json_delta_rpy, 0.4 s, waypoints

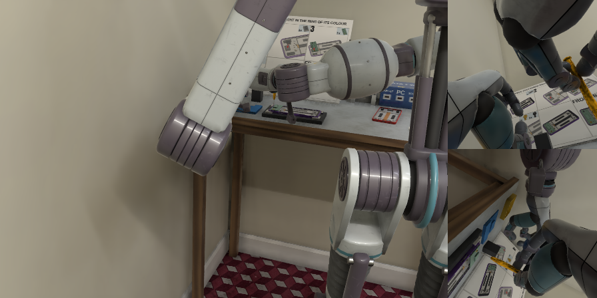R 525 297 940, 96 -26 -12, 26 97 0, 1, tips 22 46 153, 34 67 155, 10 67 154. L 617 390 903, 88 -31 -36, -41 -11 -91, 3, tips 24 -41 133, 27 -75 135, 9 -54 93. Base. Camera -870 237 1254, 92 13 -37, 16 -99 3

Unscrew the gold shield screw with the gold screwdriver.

{"right": {"position": {"x": 0.0, "y": -0.1, "z": -3.2}, "rotation": {"roll": -0.4, "pitch": 0.5, "yaw": 0.0}, "grip": 0.00, "thumb": {"thumb_x": 3.2, "thumb_y": 19.0, "thumb_z": -6.5}, "index": {"index_x": -2.3, "index_y": -9.3, "index_z": -3.5}, "middle": {"middle_x": -1.3, "middle_y": -8.6, "middle_z": -4.1}}, "left": {"position": {"x": 0.3, "y": -0.1, "z": 0.9}, "grip": 0.03, "thumb": {"thumb_x": 0.0, "thumb_y": -0.1, "thumb_z": -0.4}, "index": {"index_x": -0.1, "index_y": -0.5, "index_z": 0.1}, "middle": {"middle_x": 0.0, "middle_y": 0.0, "middle_z": -0.6}}}
